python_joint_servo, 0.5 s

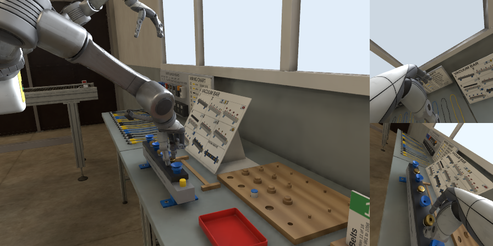R joints 21 103 -49 113 117 -24 -38, 476 -524 99, 0 0 -100, 78 62 1, 21, tips 14 24 134, 17 76 135, 7 47 73, -11 45 66. L joints 111 37 -67 69 -102 90 -124, 674 -30 506, 0 0 -100, -100 0 0, 104, tips 9 10 133, 25 -112 135, 6 -113 135, -11 -113 131. Torso joints 758. Camera 85 -1242 415, 51 82 -24, 84 -54 -5
right.servo_j([0.359, 1.793, -0.864, 1.979, 2.042, -0.422, -0.662])
right.gripper.move(0.021)
right.move_thumb(0.014, 0.024, 0.134)
right.move_index(0.017, 0.076, 0.135)
right.move_middle(0.007, 0.047, 0.073)
right.move_ring(-0.011, 0.045, 0.066)
left.servo_j([1.933, 0.637, -1.163, 1.213, -1.785, 1.570, -2.160])
left.gripper.move(0.104)
left.move_thumb(0.009, 0.010, 0.133)
left.move_index(0.025, -0.112, 0.135)
left.move_middle(0.006, -0.113, 0.135)
left.move_ring(-0.011, -0.113, 0.131)
torso.move(0.758)

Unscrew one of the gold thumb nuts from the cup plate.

right.servo_j([0.312, 1.832, -0.973, 2.087, 1.307, -0.222, 0.213])
right.move_thumb(0.014, 0.025, 0.134)
right.move_index(0.016, 0.076, 0.136)
right.move_middle(0.007, 0.047, 0.079)
right.move_ring(-0.011, 0.044, 0.071)
